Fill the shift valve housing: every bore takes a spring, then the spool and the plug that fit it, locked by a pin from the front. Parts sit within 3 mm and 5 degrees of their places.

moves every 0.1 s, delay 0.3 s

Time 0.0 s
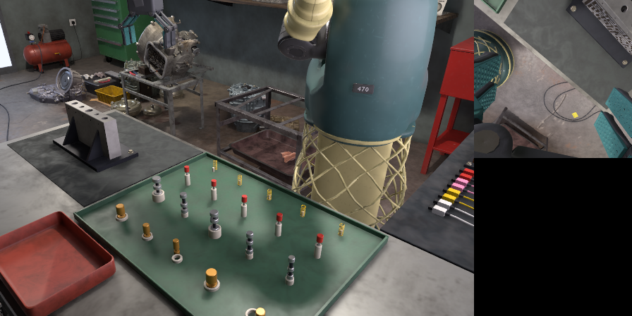C529 R441561519500600500405500531112e550472481

hold
Re499506494
Re499516485
Re498522480
Re497524479
Re496524479
Re496525480
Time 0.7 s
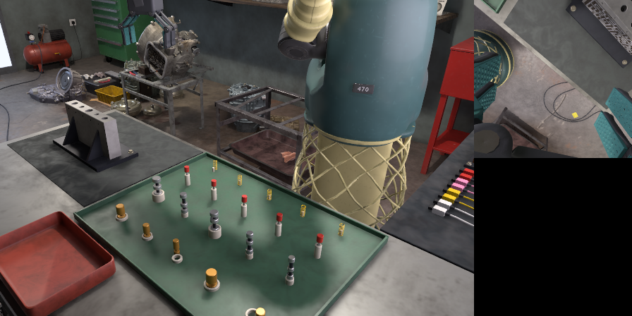C529 R440561519500600500405500531112e550475478

R501500500e495525482
Re497517488
hold
hold
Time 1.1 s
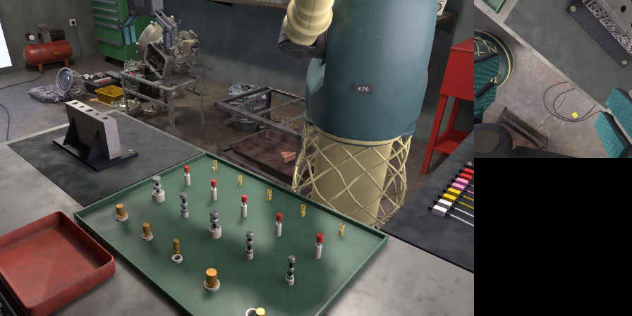C529 R441561519500600500405500531112e548485469

hold
hold
B500500498
B500500487
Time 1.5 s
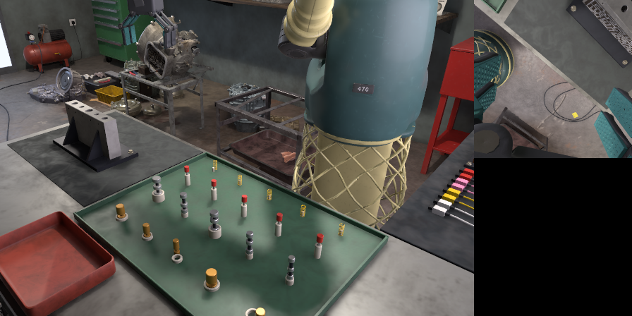C529 R441561519500600500405500531112e548490466

B500500469
R499500502 B500500453
R499500503 B500500443
B500500440
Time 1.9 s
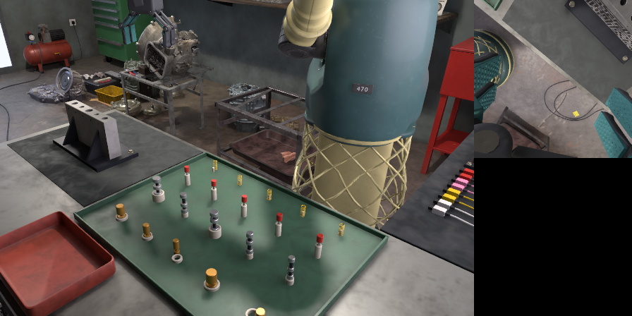C529 R440560524500600500406500534112e546490467

R501499501 B500500445
B500500458
B500500474
R501500497
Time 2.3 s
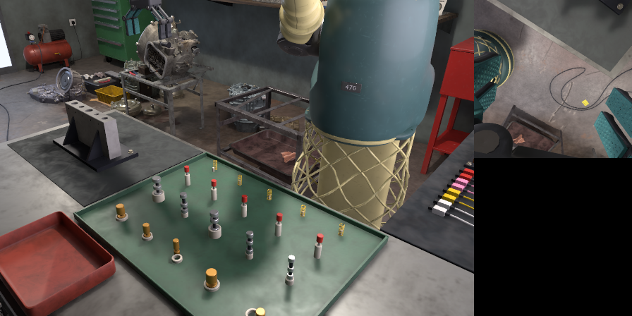C529 R433561554500600500413500549112e530489479

R501500496
hold
hold
hold
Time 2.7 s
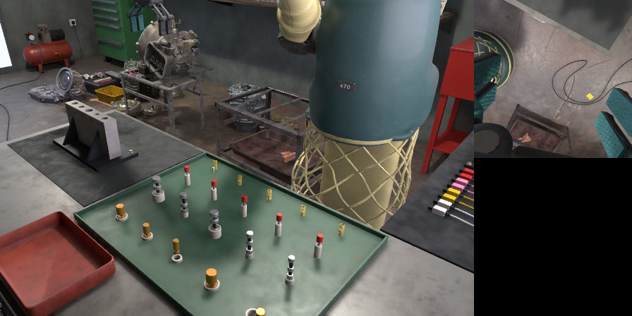C529 R433561565500600500416500555112e522489486

hold
hold
R500500500500498501500
R499501501500497501500
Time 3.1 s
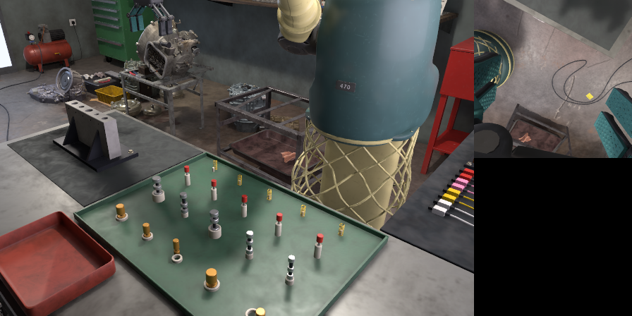C529 R433561565500600500416500555112e522490486

R498502501500496501500
R497503501499495502500e501493505
R497503501499493502500
R497503502500492503500e503491506
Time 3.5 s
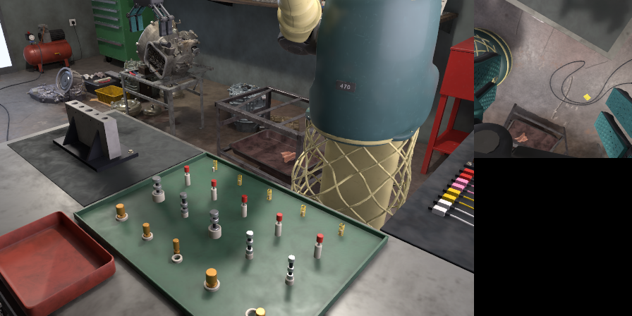C529 R432561565499600500415499552112e523489486

R497504502500491504500
R496505501500490504500e503490507
R495505501500489504500e503488508
R495505501500488504500e504487509
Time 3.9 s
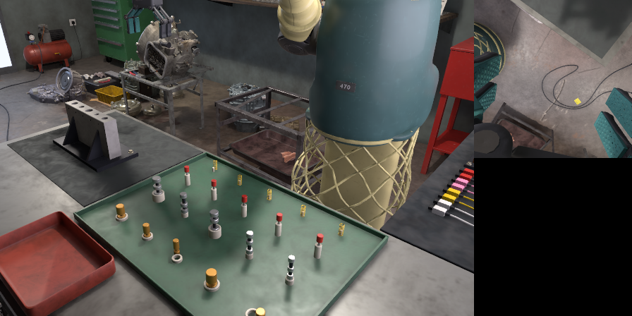C529 R431563565495600499409496542112e523486488

R495505501501487505500e505487510
R494505500501486506500e506486511
R494505500501485506500e506485512
R495506500501485506500e506484513
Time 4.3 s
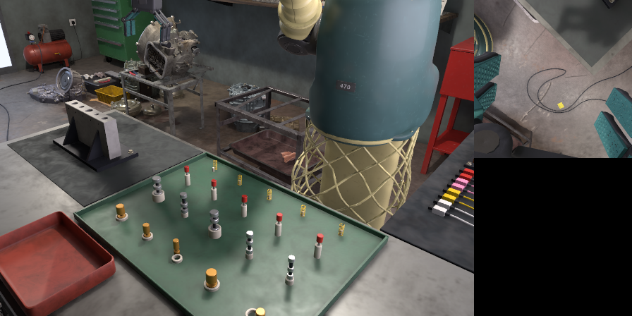C529 R428565566490599498404491526112e524481492

R494506499502484507500e507484513
R494505498503483507500e507483514
R495505498504482507500e508483516
R495505498504482508500e509482517
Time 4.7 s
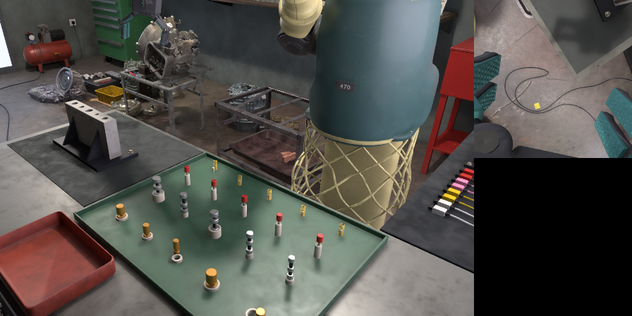C529 R426568566482598496402482503112e526475497

R495504497504482508500e509482518
R495502496505481508500e510481519
R496503495507481509500e511482520
R497502495508481509500e511482521
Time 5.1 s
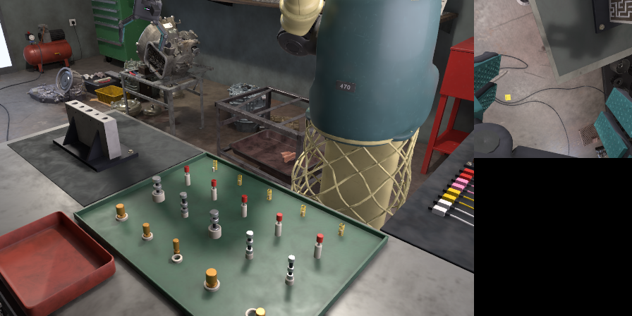C529 R423571565472596496407472475112e529467504

R498500494508480509500e511482522
R499500494509480508500e511482524
R499499494510481509500e512482525
R500498494511481509500e513483526
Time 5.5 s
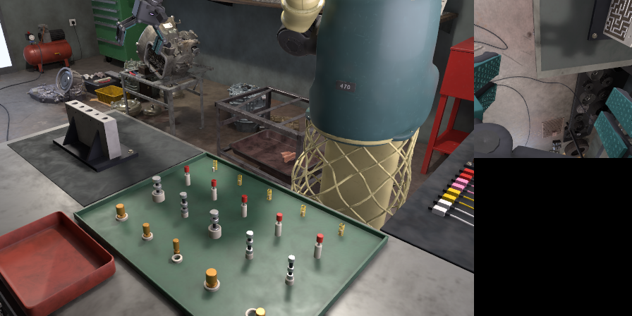C529 R421572563461592496423465446112e533459513

R501496493512481509500e514483527
R501494491513481509500e514484527
R502492490514481509500
R502489488515482510500
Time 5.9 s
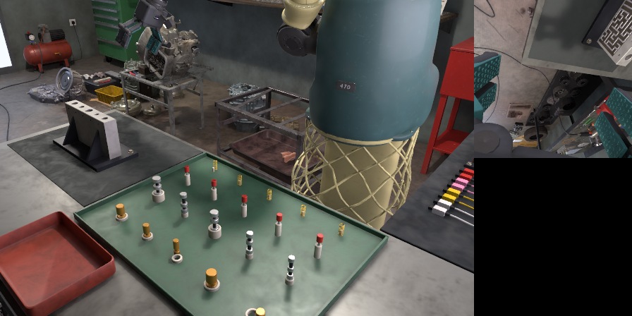C529 R421572560451587497448468421112e539452523

R501484485516483511500
R501479481517486512500e522488527
R500473475515491513500e524491523
R501471469509499513500e522492520
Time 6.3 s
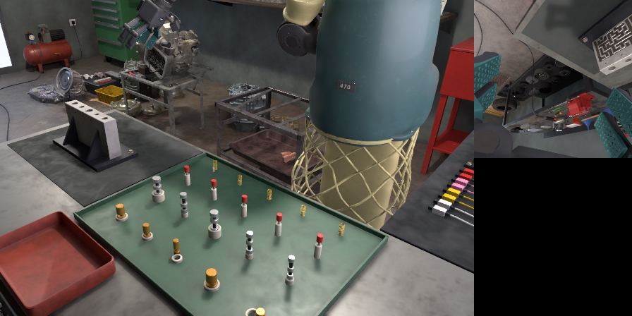C529 R421567556439579500476482405112e545445535

R502475468500508511500e515494516
R503484470492514508500e508497509
R505493472485518505500e503500501
R507500473481520503500e500502496
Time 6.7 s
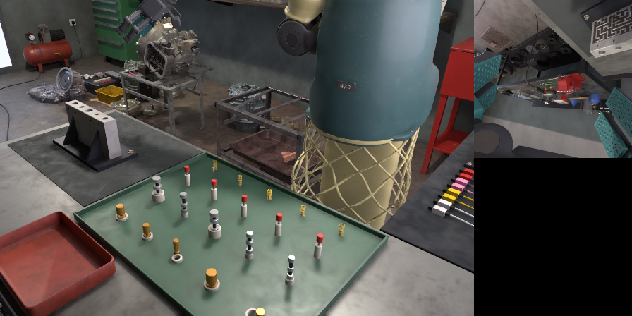C529 R421556544425566509486496401112e555441544

R509505475480521501500e498502495
R511509475480521499500e496502495
R512512474480521498500e494502496
R514513475480521497500e493501497
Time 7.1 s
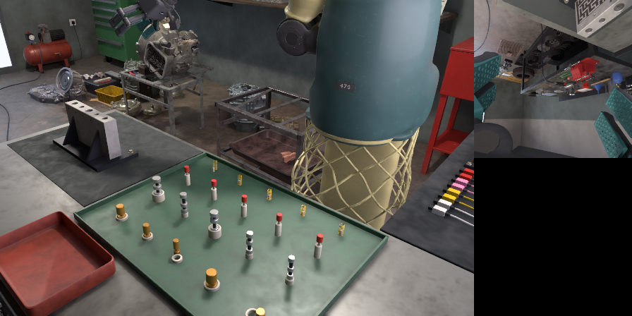C529 R424554532424563515460473413112e557440546

R517513476481521496500
R520514475482521496500
R522515474483521495500e495501497
R524515473483520494500e494501498
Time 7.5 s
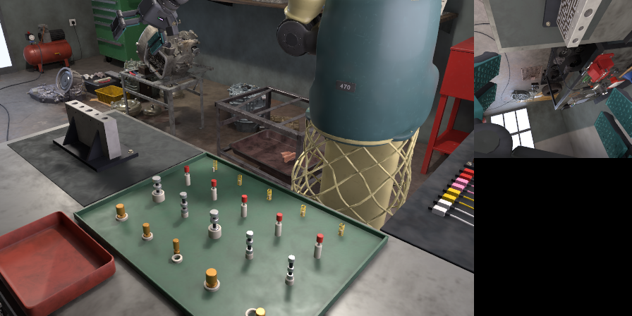C529 R429559521432571519434452442112e555441544

R524514474484519493500e493500500
R525514474486519492500e493500500
R527514474487518492500e493501500
R528513473488517492500e493500500
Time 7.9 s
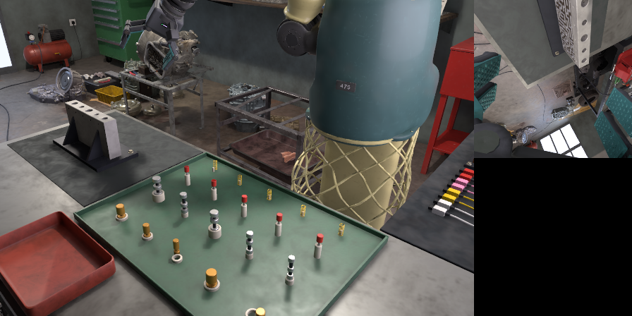C529 R439566510443580519418447479112e554442542

R529511474488517491500e493500500
R528510475489516491500e493500500
R527509475490515491500e493500501
R527507476491514491500e493500501
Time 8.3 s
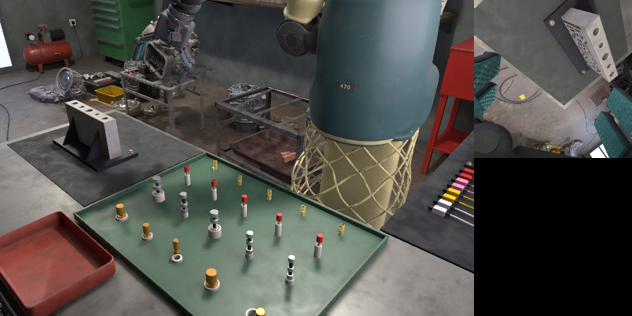C529 R451572498458589517411456513112e552443540

R527506477492513491500e494500500
R526505479493512491500e494500500
R524504480494511491500e494501500
R522504481495510492500e494501500
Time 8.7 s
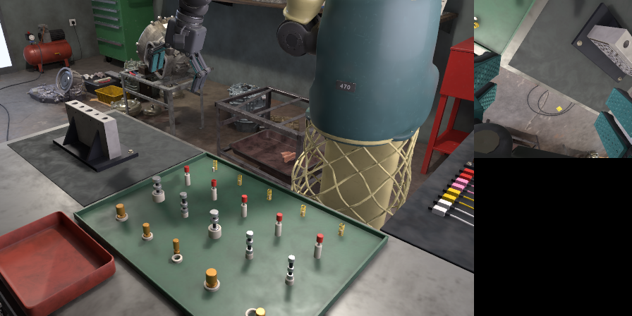C529 R464575487473596511412471539112e551443539

R521503482495509492500e494500500
R519501484495508493500
R517501487496507494500
R515501489497506494500
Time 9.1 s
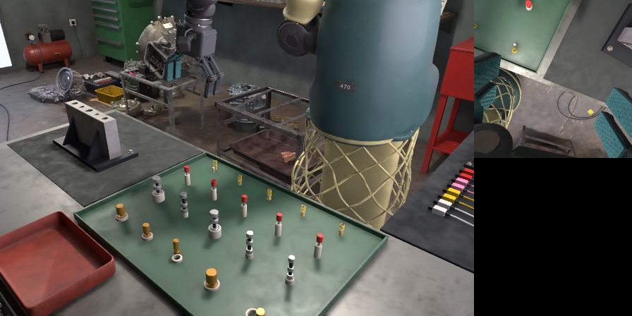C529 R474577478487599506418485555112e550443538

R513500490498505495500e497501499
R510500491498504496500e500501499
R508500493498503497500e499500500
R506500496499502498500
